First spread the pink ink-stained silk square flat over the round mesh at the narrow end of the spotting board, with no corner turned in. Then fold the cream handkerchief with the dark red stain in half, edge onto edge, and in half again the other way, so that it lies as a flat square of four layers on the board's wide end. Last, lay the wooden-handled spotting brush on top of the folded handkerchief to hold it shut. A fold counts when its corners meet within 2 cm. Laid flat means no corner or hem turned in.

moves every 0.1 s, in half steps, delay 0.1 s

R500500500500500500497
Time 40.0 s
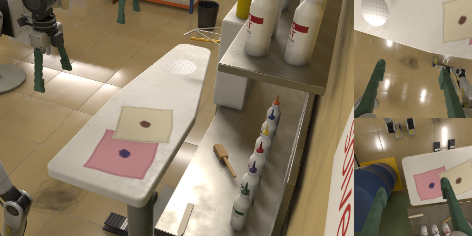C537 R411669513500600500539500592124e361583458 L458671640500600500461500408124e386583655

R501504494500504498500 L498512498498504498500
R500512486502510498491e493496477 L497530494497508496494
R498522471504520497500e494500453 L496558487493514491500
R498532455507528493493e500514425 L493586477490520485495
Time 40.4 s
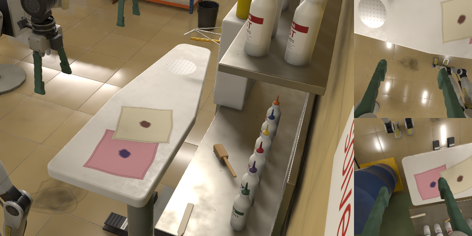C537 R411671511501600501544499590114e360583456 L458676639502600498457499410118e385585658

R498540449507534491500 L494600469486524482500
R499542445507536493492 L494602465486526482495
R499540445507536493500 L497600461488524482500
R499540445507534493492 L497600457490522485494
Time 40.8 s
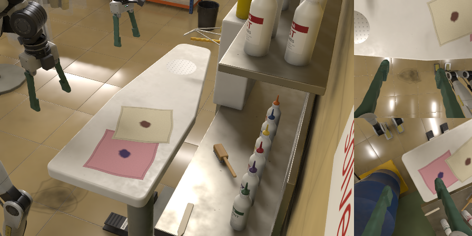C537 R411679499508600505565491575099e361588439 L456698633514598487441498419108e382602675

R499540445507534491500 L498596451490520485500
R499540445507536491493 L501594448490518487500
R497540447507536493500 L503590442491514489500
R499540445507534493493 L506586436493512491500
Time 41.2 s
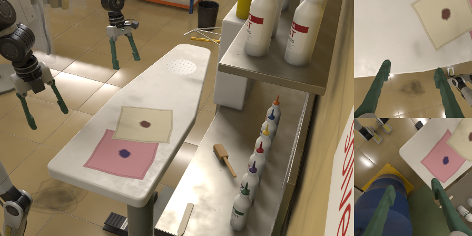C537 R411688487517598508582482554085e359595423 L457719622522595477430499429102e384621683

R500532456505528495500 L507566444497508494500
R499520474502518496500 L507536463499504496497
R500512486502510498500 L507518477e521548497
R498510488502508498500 L505516480e516554500
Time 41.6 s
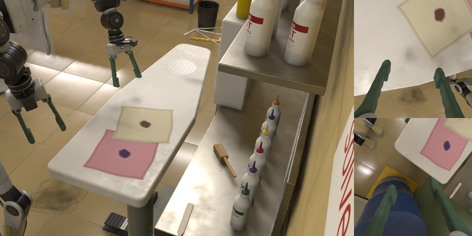C537 R411694479522597508590477538078e357600413 L458731611524593474426500433102e391637684

R500510486502510498500 L504518484500498500500e512592502
R500510486500510498500 L507518481
R500510486500508498500 L507516477500500498500
R500512486502508498492 L503520478
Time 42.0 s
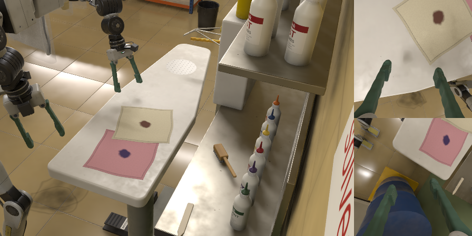C537 R410696476524597507592475531078e356602410 L459735606525593473426500432099e395657683

R498512482502512496500 L506516471502500500500
R499516478502514496500 L509516461502498502500e542564459
R501518476502514496500 L514516457504496502500e545534462
R501516476504514497500 L513516459504496502500e543512467
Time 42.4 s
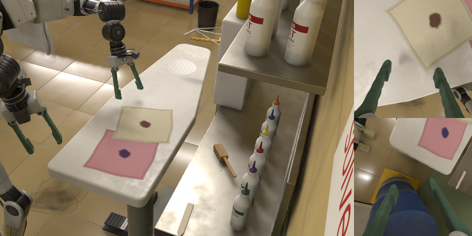C537 R410700472527596507594472522070e355605406 L461739599524594474427500432099e401673678

R499518478504514497493 L511514459502496502500e540502469
R499516480502514498500 L511510463502494502500e540494469
R498512482502514498500 L511504465503494504500e542484469
R498512482502512496500 L512504467503494504500e543480467
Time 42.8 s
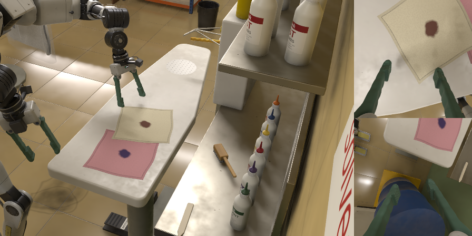C537 R410703467529595506595470511063e353608402 L464741591523595477430500429099e410674670

R500514482502512496500 L512504467503492504500e541482467
R499516480502512498500 L511504465503492504500e539484465
R500512482502512498497 L513500463503492504500e541478461
R500510486500508498500 L515498460505490507500e546470454
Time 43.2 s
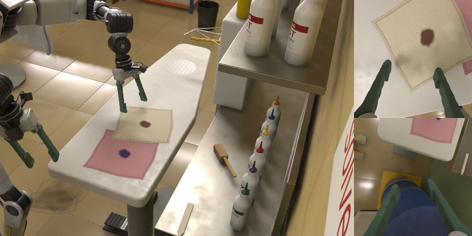C537 R410706463532595505595468501063e351611399 L466742583521596481434500425099e419670663

R499508490500506498500 L516496458505490507500e550464444
R501506490502506498500 L518492458505490507500e546462443
R499508490502506498500 L516494458507488507500e544464439
R499504494500504498500 L518492456507488509500e543462433
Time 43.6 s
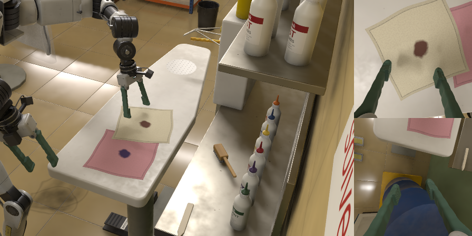C537 R410708460533594505594467496060e350612397 L470741574517598486440499420099e430663651

L518492456507488509500e539460432
L512506471503490504500e524470457
L503526490e508486485
L500534500500500500500e500494498
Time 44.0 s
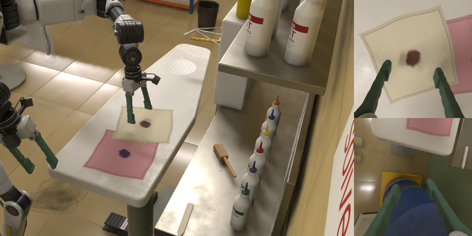C537 R410709460534594504594466495060e350613396 L473742566513599492447500415099e437655638

L500536502e500494498
L500530500e500494500
L500520500e500496502
L500508500
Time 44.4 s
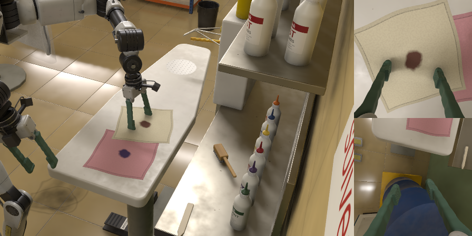C537 R410709460534594504594466495060e350613396 L473749566513599492447500415099e438654637

hold
hold
hold
hold
L515508506500504500500
